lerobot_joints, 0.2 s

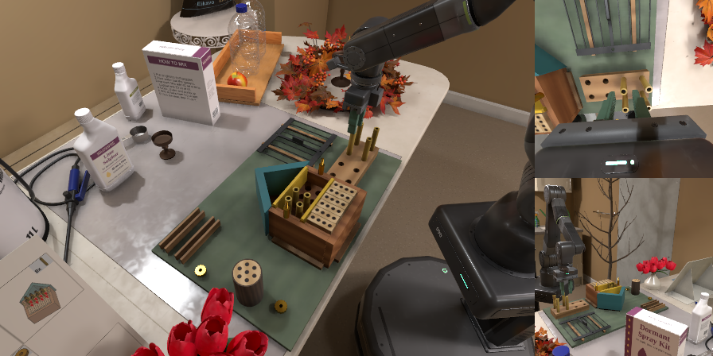R joints 39 27 98 0 55 0, 346 -312 143, 0 0 -100, -62 -78 0, 30. Torso joints 380. Camera 610 354 671, -3 -69 -73, -100 7 -2
{"j1.pos": 38.6, "j2.pos": 27.3, "j3.pos": 97.9, "j4.pos": 0.0, "j5.pos": 54.9, "j6.pos": -0.1, "grip.pos": 27, "t1.pos": 380.0}

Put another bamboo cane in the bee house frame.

{"j1.pos": 38.6, "j2.pos": 28.2, "j3.pos": 98.4, "j4.pos": 0.0, "j5.pos": 53.5, "j6.pos": -0.1, "grip.pos": 27, "t1.pos": 380.0}
